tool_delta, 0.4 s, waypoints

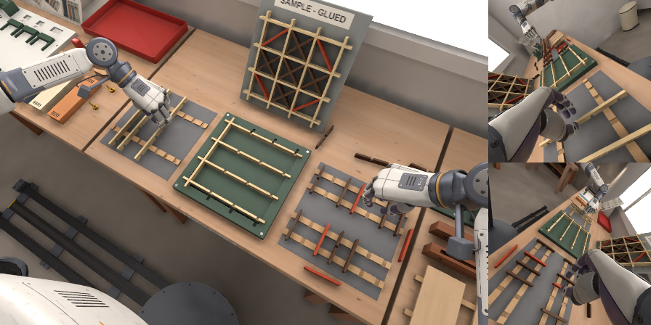R 247 602 191, 0 100 0, -86 0 51, 7, tips 15 31 124, 16 62 125, 6 44 74, -10 40 66, -21 39 59. L -286 695 489, 7 100 -4, -86 8 51, 14, tips 15 -32 125, 24 -62 125, 6 -61 125, -10 -40 66, -21 -39 59. Camera 740, -5 89 45, 100 5 0

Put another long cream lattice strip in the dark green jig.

R500500500500500500501t500500501i500500500m500500500r500500500l500500500 L500502522500500500499t500500500i500499500m500500499r500500500l500500500
